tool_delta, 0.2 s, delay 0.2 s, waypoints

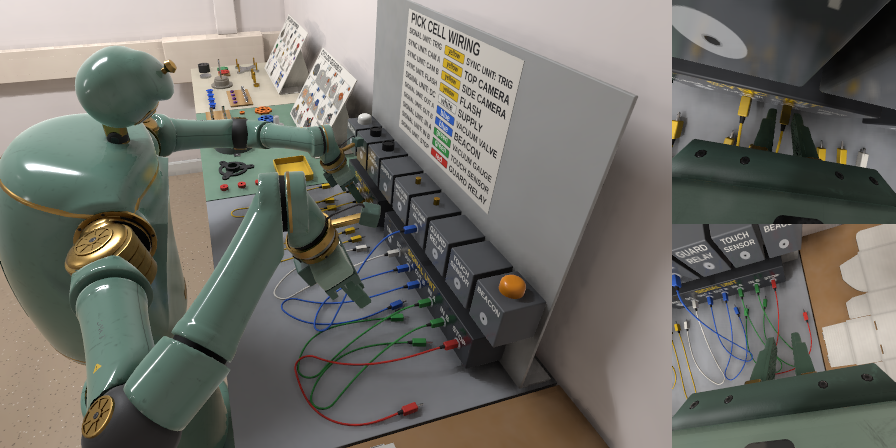R 34 485 496, 48 87 14, 29 0 -96, 22. L 58 679 1083, 48 87 14, 29 0 -96, 22. Camera 742, 0 58 81, 100 0 0

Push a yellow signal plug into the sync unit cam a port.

R500500499501500500500 L470454461494500510500
